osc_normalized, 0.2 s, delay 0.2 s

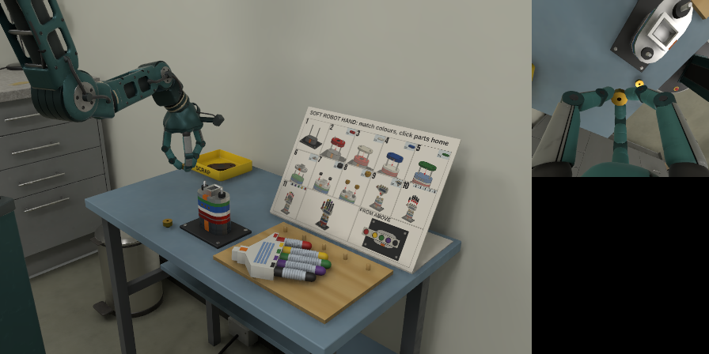R 507 -38 150, 1 0 -100, -94 33 -1, 17, tips 0 -19 151, 14 8 150, -14 8 151. Base. Camera -506 -655 590, 86 34 -38, 37 -93 -1

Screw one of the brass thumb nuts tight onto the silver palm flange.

[-0.050, -0.111, -0.018, 0.010, -0.003, -0.048, 0.97, 0.000, 0.000, 0.000, 0.000, 0.000, 0.000, 0.000, 0.000, 0.000, 0.000, 0.000, 0.000]
